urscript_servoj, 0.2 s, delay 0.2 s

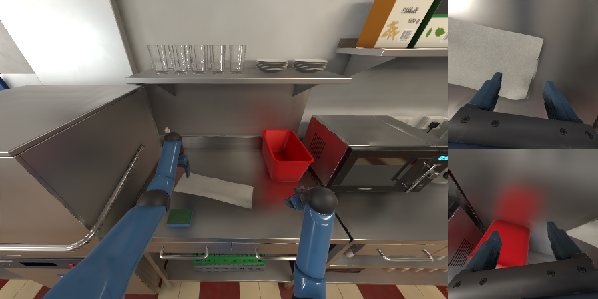R joints 11 14 136 -1 -111 -33, 527 -304 125, 61 -13 -78, -25 90 -35, 78. L joints 3 60 46 0 -106 -13, 728 250 67, 0 0 -100, 18 98 0, 71. Torso joints 621. Camera 118 1 664, 82 1 -58, 1 -100 0
servoj([0.1910, 0.2470, 2.3713, -0.0103, -1.9389, -0.5832]) # right
rq_move(43) # right
servoj([0.0528, 1.0517, 0.8040, 0.0004, -1.8550, -0.2293]) # left
rq_move(63) # left
set_torso([0.621])

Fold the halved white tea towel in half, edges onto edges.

servoj([0.0681, 1.0385, 0.6973, 0.0326, -1.7468, -0.2562]) # left
